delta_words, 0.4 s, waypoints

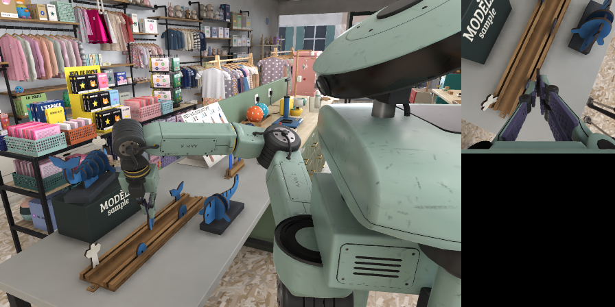R -226 416 747, 0 92 39, 100 0 1, 5. Base. Camera 586, 0 33 94, 100 1 0

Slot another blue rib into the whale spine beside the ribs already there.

R right 82 up 22 away 89 ccw 26 close 5
